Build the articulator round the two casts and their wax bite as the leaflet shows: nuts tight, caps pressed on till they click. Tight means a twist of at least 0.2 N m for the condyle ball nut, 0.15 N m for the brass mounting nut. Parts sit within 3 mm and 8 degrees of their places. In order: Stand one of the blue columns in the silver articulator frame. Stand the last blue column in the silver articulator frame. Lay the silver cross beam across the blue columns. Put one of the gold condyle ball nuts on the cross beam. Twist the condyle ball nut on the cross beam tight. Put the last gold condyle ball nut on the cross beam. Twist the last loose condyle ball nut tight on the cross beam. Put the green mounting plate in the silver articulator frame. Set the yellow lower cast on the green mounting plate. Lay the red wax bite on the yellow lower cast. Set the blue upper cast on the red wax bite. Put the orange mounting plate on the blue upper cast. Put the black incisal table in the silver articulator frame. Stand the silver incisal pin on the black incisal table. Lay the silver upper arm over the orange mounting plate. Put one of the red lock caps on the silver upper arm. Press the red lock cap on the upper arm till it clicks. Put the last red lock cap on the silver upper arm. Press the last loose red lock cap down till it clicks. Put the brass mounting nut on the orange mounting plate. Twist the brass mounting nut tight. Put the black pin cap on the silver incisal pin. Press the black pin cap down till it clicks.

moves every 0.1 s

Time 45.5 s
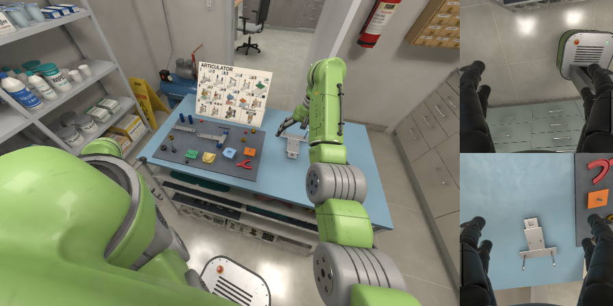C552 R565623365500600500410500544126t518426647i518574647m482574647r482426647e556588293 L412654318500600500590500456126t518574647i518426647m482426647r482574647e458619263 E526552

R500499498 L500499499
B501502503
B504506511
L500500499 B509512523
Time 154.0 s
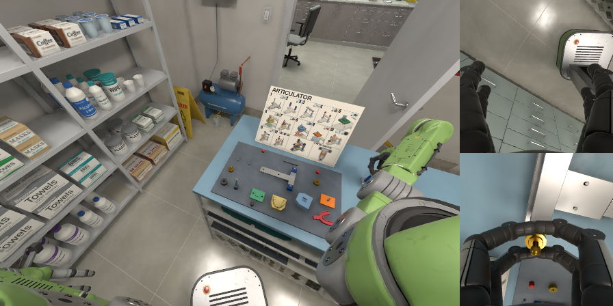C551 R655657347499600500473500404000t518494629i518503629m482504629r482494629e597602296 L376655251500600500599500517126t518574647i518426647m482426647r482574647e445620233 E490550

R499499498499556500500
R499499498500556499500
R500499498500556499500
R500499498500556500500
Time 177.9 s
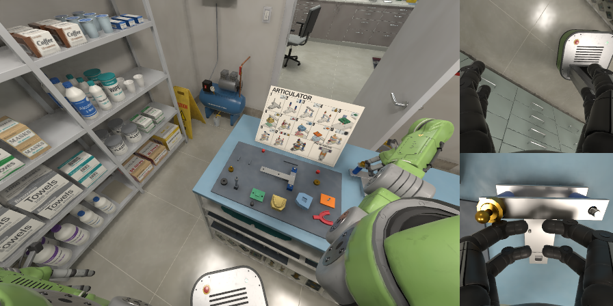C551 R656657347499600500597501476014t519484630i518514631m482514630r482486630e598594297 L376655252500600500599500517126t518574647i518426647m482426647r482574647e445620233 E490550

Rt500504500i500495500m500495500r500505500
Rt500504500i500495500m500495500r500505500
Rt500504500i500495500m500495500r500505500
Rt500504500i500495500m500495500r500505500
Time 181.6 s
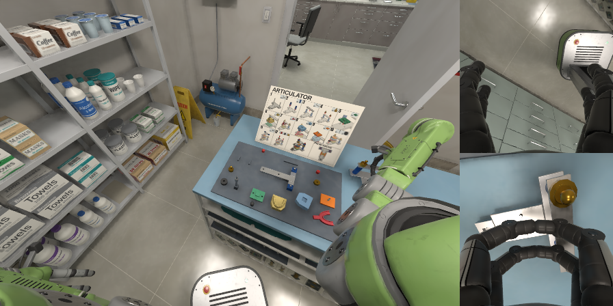C551 R656657347499600500555501584000t519494630i518504631m482505630r482495630e599608297 L376655252500600500599500517126t518574647i518426647m482426647r482574647e445620233 E490550

R499499499500557500500
R499499499500553500500
R499499499500542500500
R499499499500529500500t499516487i500475479m500475479r500525479
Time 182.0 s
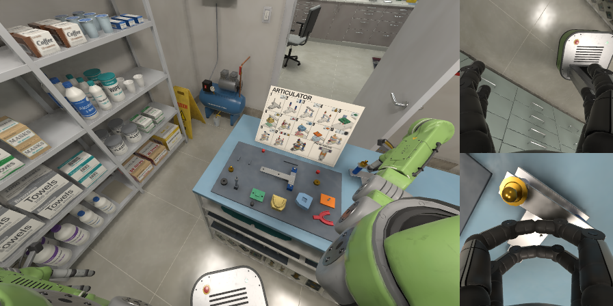C551 R656657347499600500597501523000t519494630i518504631m482505630r482495630e599609297 L376655252500600500599500517126t518574647i518426647m482426647r482574647e445620233 E490550

R499498499500515499500t499505493i500489489m500489489r500512489
Rt500490500i500510498m500509498r500491498
R499499498500500500500t500482501i500521501m500520500r500480500
Rt500483503i500521503
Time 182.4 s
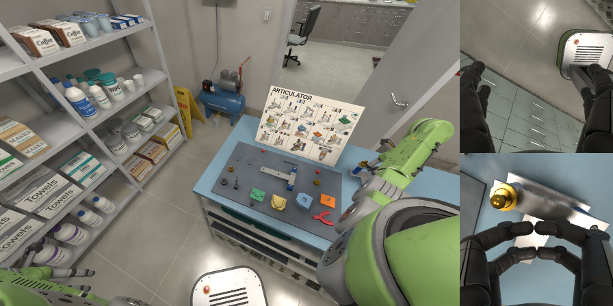C551 R656657347500600500599500510007t518486629i518510628m482511628r482489628e599609297 L376655252500600500599500517126t518574647i518426647m482426647r482574647e445620233 E490550

hold
Rm500506501
hold
hold
hold
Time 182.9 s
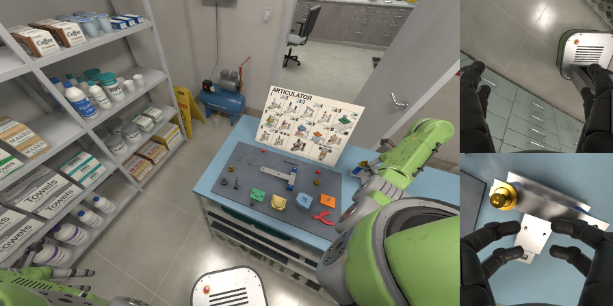C551 R656657347499600500599501511033t518475631i518524631m482524630r482475630e599609297 L376655252500600500599500517126t518574647i518426647m482426647r482574647e445620233 E490550

hold
hold
R499499499500493500500
R500499497499475500500
R501498496499459499500
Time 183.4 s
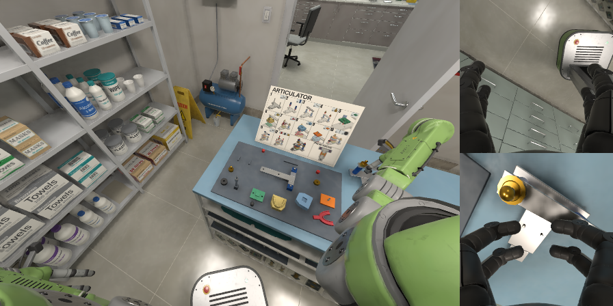C551 R656657346500600499594501535034t518475631i518525631m482524630r482475630e599609297 L376655252500600500599500517126t518574647i518426647m482426647r482574647e445620233 E490550

R502498496499454499500
R503499497499453499500
R504499498499453499500
R504498500499453498500
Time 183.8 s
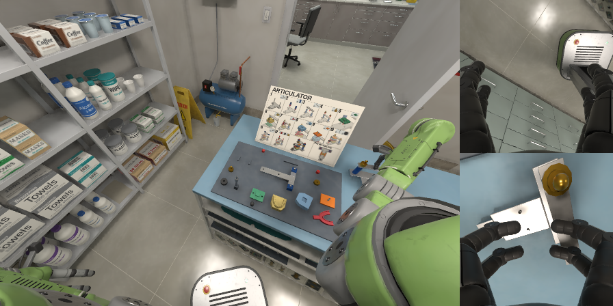C551 R658657346503600498549500587034t518475631i518525631m482525630r482475630e599608297 L376655252500600500599500517126t518574647i518426647m482426647r482574647e445620233 E490550

R504498501499453498500
R504499503500453498500
R503498505501453498500
R502499504500461498500t501506499i500495500m500496500r500504500
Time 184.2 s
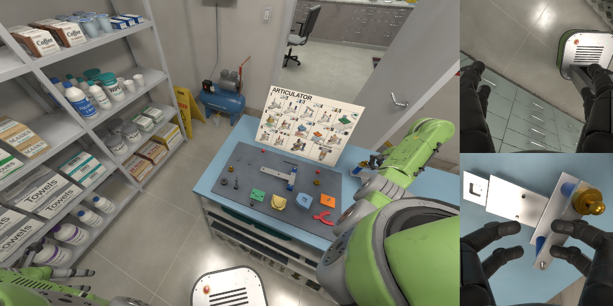C551 R660656348506600501481500598033t518475631i518525631m482525630r482475630e599608297 L376655252500600500599500517126t518574647i518426647m482426647r482574647e445620233 E490550

R501498502500479499500t501507499m500495500r500505500
Ri500495500
Ri500495500m500495500r500505500
Ri500495500m500495500r500505500
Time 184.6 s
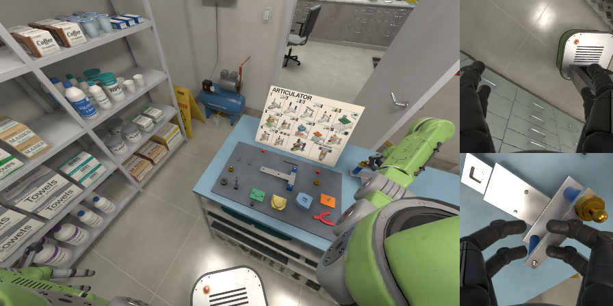C551 R660656348506600502470500596021t519482630i518519631m482519630r482481630e599607297 L376655252500600500599500517126t518574647i518426647m482426647r482574647e445620233 E490550

Rt500501500i500495500m500495500r500505500
Rt500502500i500495500m500495500r500505500
Rt500503500i500495500m500495500r500505500
Rt500504500i500495500m500495500r500505500
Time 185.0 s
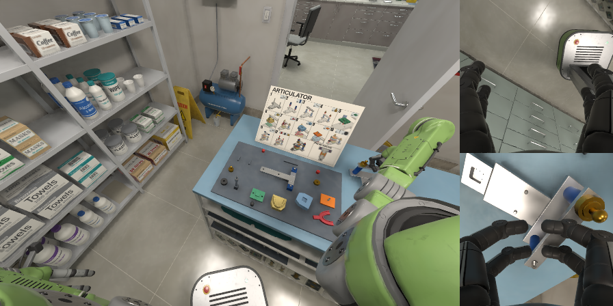C551 R660656348506600502471500596013t519484630i518513631m482513631r482487630e599607297 L376655252500600500599500517126t518574647i518426647m482426647r482574647e445620233 E490550

Rt500504500i500495500m500495500r500505500
Rt500504500i500495500m500495500r500505500
Rt500504500i500495500m500495500r500505500
Rt500504500i500495500m500495500r500505500
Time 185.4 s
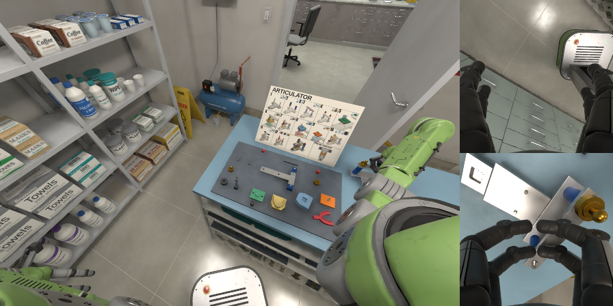C551 R660656348506600502471500596002t519489630i518507631m482508631r482492631e599607297 L376655252500600500599500517126t518574647i518426647m482426647r482574647e445620233 E490550

Rt500504500m500496500r500504500
Rt500504500
Rt500504500
Rt499500500i500498499
Rt499506496i500489493m500489493r500511493
Rt500512491i500480485m500480485r500520485
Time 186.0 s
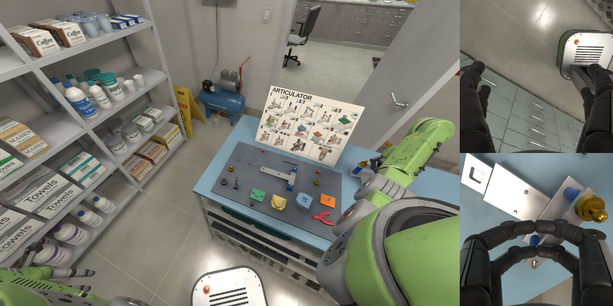C551 R660656348506600502471500596000t518493630i518504630m482506631r482494631e599607297 L376655252500600500599500517126t518574647i518426647m482426647r482574647e445620233 E490550

R499499498500505500500t500518485i500473476m500472476r500527476
R500499496500517500500i500474478r500527477
R500499494500528500500t500517487m500474478
R500498493500532500500m500474478
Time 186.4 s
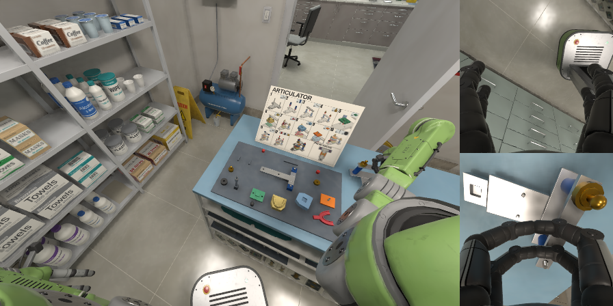C551 R660657347506600500500500600000t518494629i518503630m482505630r482495630e599607297 L376655252500600500599500517126t518574647i518426647m482426647r482574647e445620233 E490550

R499498494500527500500
R499499497500515499500
hold
R499499499500500500500
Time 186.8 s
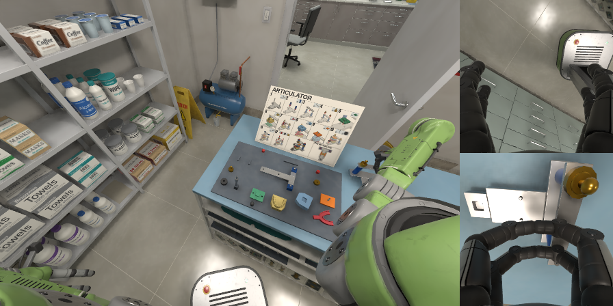C551 R660656346507600499519500598000t518494629i518503630m482505630r482495630e599608297 L376655252500600500599500517126t518574647i518426647m482426647r482574647e445620233 E490550

hold
Rt500515488i500477480m500475479r500525480
Rt500505495i500490490m500489490r500511490
Rt500490501i500511499m500509499r500491499
Rt500482502i500521501m500520500r500480500
Rt500483503i500521502r500481502
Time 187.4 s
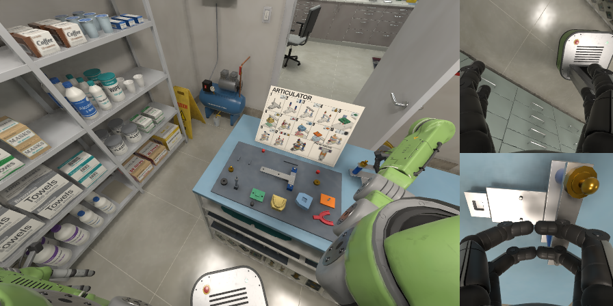C551 R660656346506600499519500598008t518486630i518510628m482510629r482489628e599608297 L376655252500600500599500517126t518574647i518426647m482426647r482574647e445620233 E490550

hold
Rm500506501
hold
hold
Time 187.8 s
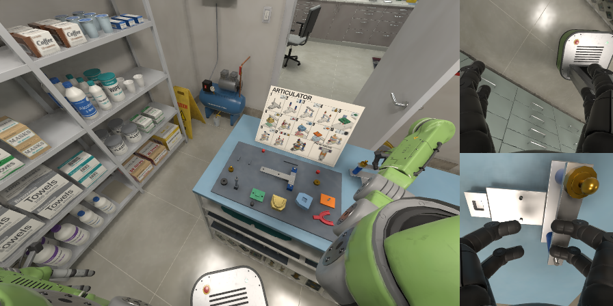C551 R660656346506600499519500598034t518475632i518525630m482524631r482476630e599608297 L376655252500600500599500517126t518574647i518426647m482426647r482574647e445620233 E490550

Rt500500499
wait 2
R499499499500495500500
R499499501500483500500
R499499503500472500500
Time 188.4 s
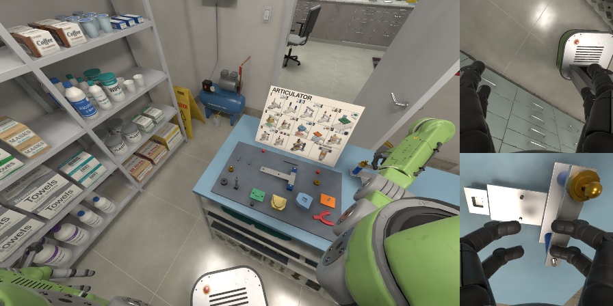C551 R660656347506600499507500600034t518475631i518525630m482524631r482476630e599608297 L376655252500600500599500517126t518574647i518426647m482426647r482574647e445620233 E490550

R499499504500468500500
R498498503501473500500t500505500i500496500m500495500r500504500
R499498501501485500500i500495500r500505500
Rm500495500
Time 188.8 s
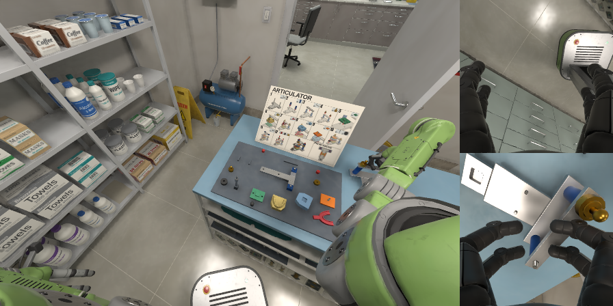C551 R660656348506600502471500596028t518479631i518522630m482522631r482478630e599607297 L376655252500600500599500517126t518574647i518426647m482426647r482574647e445620233 E490550

Rt500503500i500495500m500495500r500505500
Ri500495500m500495500r500505500
Rt500502500m500495500r500505500
Rt500503500i500495500m500495500r500505500
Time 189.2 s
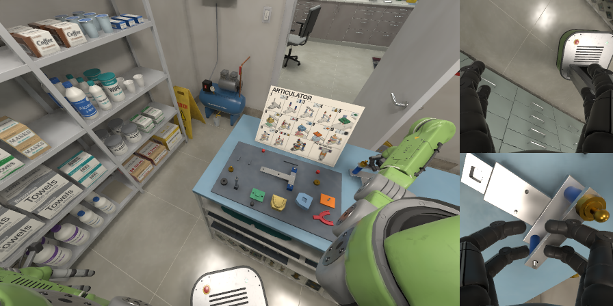C551 R660656348506600502470500596019t518481631i518517630m482516631r482484630e599607297 L376655252500600500599500517126t518574647i518426647m482426647r482574647e445620233 E490550

Rt500504500i500495500m500495500r500505500
Rt500504500m500495500r500505500
Rt500504500i500495500m500495500r500505500
Rt500504500i500495500m500495500r500505500
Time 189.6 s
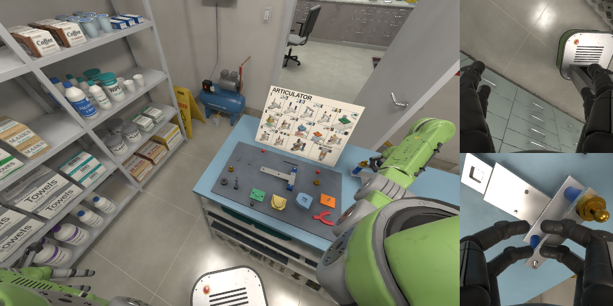C551 R660656348506600502471500596010t518486631i518512630m482511631r482489630e599607297 L376655252500600500599500517126t518574647i518426647m482426647r482574647e445620233 E490550

Rt500504500m500495500r500505500
Rt500504500i500495500m500495500r500505500
Rt500504500i500495500r500504500
Rt500505500
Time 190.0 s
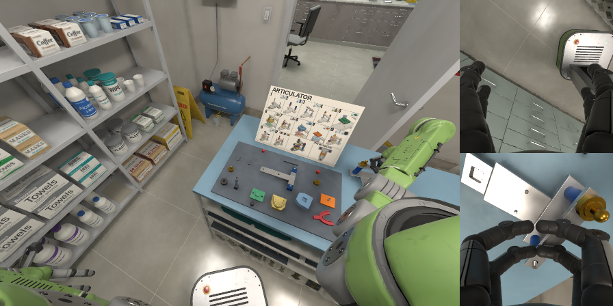C551 R660656348506600502471500596000t518491631i518507630m482506631r482493631e599607297 L376655252500600500599500517126t518574647i518426647m482426647r482574647e445620233 E490550

Rt500505499
Rt500501499i500497499m500496498r500504498
Rt500506495i500489493m500487492r500513492
Rt500513490i500480485m500478484r500521484
R499499498500505500500t500518485i500474477m500472475r500528476
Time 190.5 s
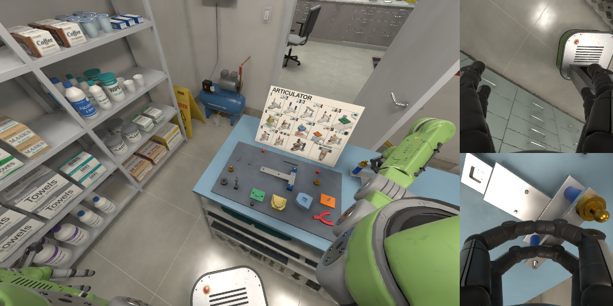C551 R660656348506600502471500596000t518494630i518504630m482505631r482495630e599607297 L376655252500600500599500517126t518574647i518426647m482426647r482574647e445620233 E490550

R499499496500517500500t500517486i500475478m500473476r500527477
R499499495500528500500t500517487i500475479m500473477
R499499494500532500500
R499498495500527500500
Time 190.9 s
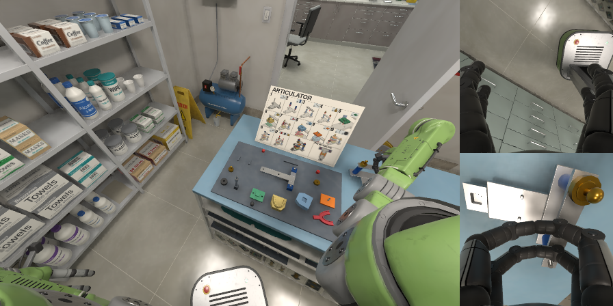C551 R660657346506600500511500599000t518494629i518504629m482505631r482495630e599608297 L376655252500600500599500517126t518574647i518426647m482426647r482574647e445620233 E490550

R499498496500515500500
hold
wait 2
Rt501515488i500477481m500475479r500525479
Rt501504495i500490490m500488489r500512489
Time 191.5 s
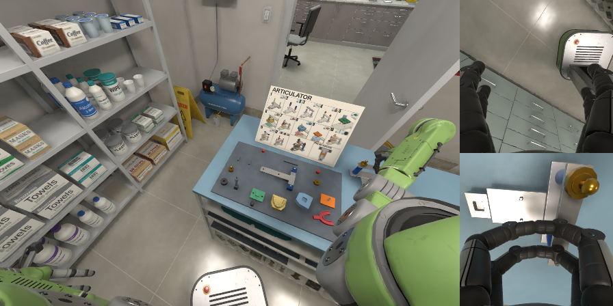C551 R660656346506600499519500598000t518494629i518504629m482505631r482495630e599608297 L376655252500600500599500517126t518574647i518426647m482426647r482574647e445620233 E490550

Rt500490501i500510499m500509498r500491498
Rt500481502i500521501m500520500r500480500
Rt500482503
hold
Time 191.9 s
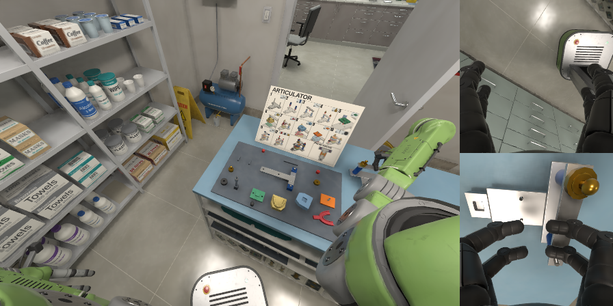C551 R660656346506600499519500598028t519477631i518521630m482521630r482479630e599608297 L376655252500600500599500517126t518574647i518426647m482426647r482574647e445620233 E490550

Rr500494501
hold
hold
Rt500501499
R500499500500495500500
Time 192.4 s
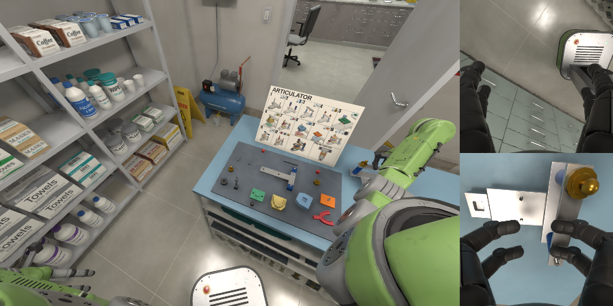C551 R660656346506600499519500598034t519474631i518525630m482525631r482475631e599608297 L376655252500600500599500517126t518574647i518426647m482426647r482574647e445620233 E490550

R500499502500483500500
R499499503500472499500
R499498504500468499500
R498498503500473500500t500505500i500496500m500496500r500504500
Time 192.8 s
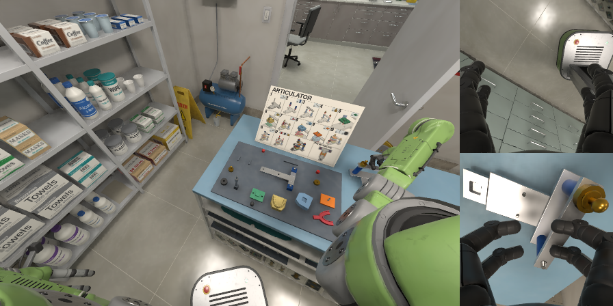C551 R660657348507600501483500599033t519475631i518525630m482525631r482475631e599607297 L376655252500600500599500517126t518574647i518426647m482426647r482574647e445620233 E490550

R499498501500485500500i500495500m500495500r500505500
R499500499m500495500r500505500
Rt500503500i500495500m500495500r500505500
Ri500495500m500495500r500505500
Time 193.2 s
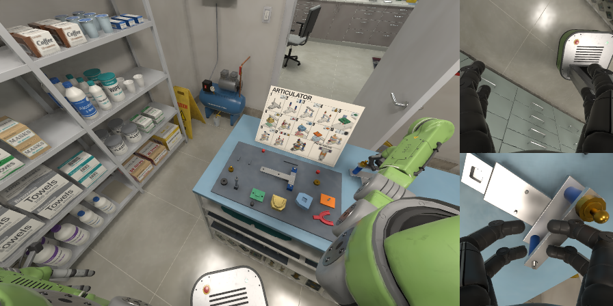C551 R660657348506600502470500595024t519480631i518520630m482520631r482480631e599607297 L376655252500600500599500517126t518574647i518426647m482426647r482574647e445620233 E490550

Rt500502500i500495500m500495500r500505500
Rt500503500i500495500m500495500r500505500
Rt500503500i500495500m500495500r500505500
Rt500504500i500495500m500495500r500505500
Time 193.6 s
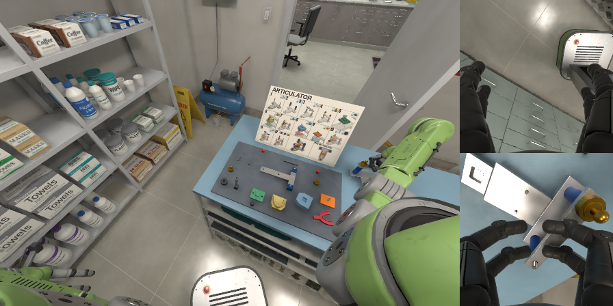C551 R660657348506600502471500596015t519483631i518514630m482514631r482486631e599607297 L376655252500600500599500517126t518574647i518426647m482426647r482574647e445620233 E490550

Rt500504500i500495500m500495500r500505500
Rt500504500i500495500m500495500r500505500
Rt500504500i500495500m500495500r500505500
Rt500504500i500495500m500495500r500505500
